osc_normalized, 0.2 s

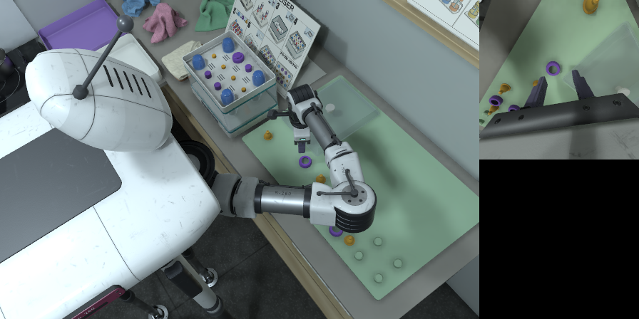R 613 77 111, 1 1 -100, 56 83 1, 50. Base. Camera 175 -487 1261, 19 47 -86, 83 -55 -12

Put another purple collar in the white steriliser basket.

[-0.007, -0.110, -0.151, 0.000, 0.000, 0.000, 0.10, 0.000, 0.000, 0.000]
